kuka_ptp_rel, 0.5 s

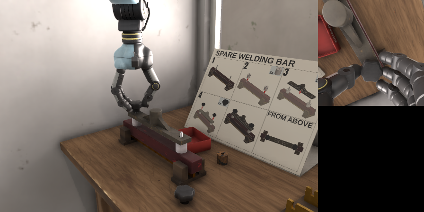R joints 39 57 19 71 -20 55 -106, 789 -396 144, 0 0 -100, 1 100 0, 35, tips 0 -29 176, 30 23 177, 0 29 178, -30 22 177. Torso joints 580. Camera -69 -401 426, 94 -7 -33, -9 -100 -3

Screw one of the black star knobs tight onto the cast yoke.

PTP_REL {A1 -3.45, A2 -1.02, A3 -5.94, A4 0.62, A5 5.59, A6 -1.48, A7 22.14}
GRIP(19.2)
SET_thumb({thumb_x 0.0, thumb_y 8.8, thumb_z -2.5})
SET_index({index_x 0.0, index_y -4.0, index_z -1.1})
SET_middle({middle_x 0.0, middle_y -4.1, middle_z -0.8})
SET_ring({ring_x 0.0, ring_y -4.0, ring_z -1.1})
